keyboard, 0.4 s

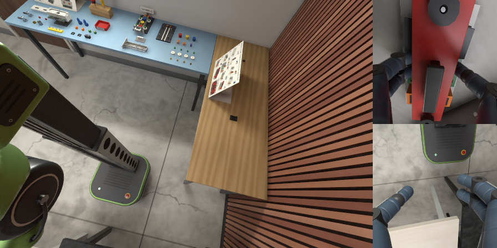R -744 903 81, 17 99 0, 97 -16 -20, 62, tips 0 -40 145, 12 39 146, -12 39 146. L -471 612 -677, -1 100 0, -83 -1 -56, 45, tips 0 32 145, 12 -29 147, -12 -32 147. Base. Camera 1069, 10 91 40, 99 -11 0

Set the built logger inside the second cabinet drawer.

L> f2 w1 z3 thumb 0 27 8 index 0 -21 6 middle 0 -25 6
